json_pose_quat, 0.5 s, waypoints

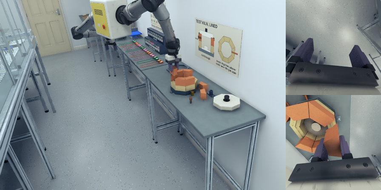R 158 -547 1032, 0 1 -100, -97 23 1, 31. L 170 522 952, 0 0 -100, 50 -87 0, 94. Base. Camera -732 -1691 1636, 42 77 -48, 84 -53 -12
{"right": {"position": [0.158, -0.547, 1.032], "rotation": [0.000, -0.620, 0.784, 0.004], "gripper": 0.031}, "left": {"position": [0.170, 0.522, 0.952], "rotation": [0.000, -0.966, -0.260, 0.001], "gripper": 0.094}, "base": [0.000, 0.000, 0.000]}

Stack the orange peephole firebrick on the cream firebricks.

{"right": {"position": [0.158, -0.547, 1.010], "rotation": [0.001, -0.617, 0.787, -0.001], "gripper": 0.022}}
